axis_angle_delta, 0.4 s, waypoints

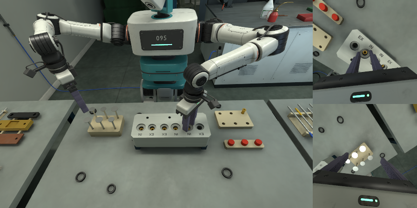R 419 -356 227, 0 0 -100, -71 -71 0, 128. L 462 128 132, 0 0 -100, 78 -63 0, 35. Base. Camera 861 58 664, -70 -11 -71, -9 99 -7

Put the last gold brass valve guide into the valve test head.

left position: -1.6 2.8 2.2; rotation: -0.59 -0.79 0.17 0.1
base: 0.0 0.0 0.0
